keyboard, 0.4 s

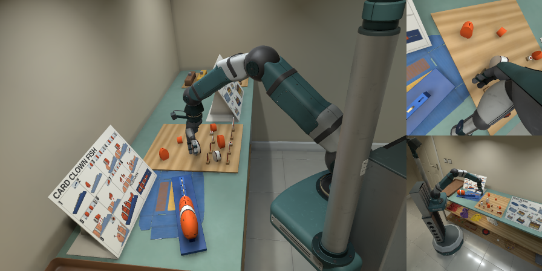R -101 683 1004, 9 84 -54, -21 55 81, 90, tips 15 -6 124, 24 99 126, 6 99 126. Base. Camera 1637, -5 52 85, 100 9 0

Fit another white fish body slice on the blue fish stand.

> d7 f3 w66 i13 q24 j4
